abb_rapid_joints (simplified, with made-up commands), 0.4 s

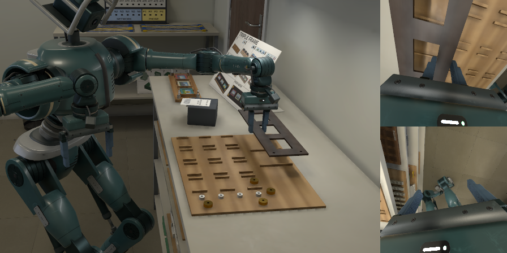R joints 117 72 -100 131 -73 97 -95, 320 -273 939, 0 0 -100, -44 -90 0, 110. L joints 89 30 -76 61 -97 101 -20, 595 233 909, 1 0 -100, -77 -64 0, 34. Torso joints 284. Base. Camera 1120 -1107 1513, -46 80 -39, 86 51 3
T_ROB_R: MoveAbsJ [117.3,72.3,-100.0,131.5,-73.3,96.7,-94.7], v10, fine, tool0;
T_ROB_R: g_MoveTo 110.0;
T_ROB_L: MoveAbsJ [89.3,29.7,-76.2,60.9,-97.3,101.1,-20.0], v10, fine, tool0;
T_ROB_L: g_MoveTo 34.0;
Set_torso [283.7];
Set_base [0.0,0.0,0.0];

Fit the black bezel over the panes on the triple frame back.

T_ROB_R: MoveAbsJ [117.3,72.4,-100.0,131.5,-73.3,96.7,-94.7], v10, fine, tool0;
T_ROB_L: MoveAbsJ [88.4,48.0,-73.0,84.5,-92.7,105.5,-14.3], v300, fine, tool0;
T_ROB_L: g_MoveTo 22.1;
Set_base [0.1,-0.1,0.0];
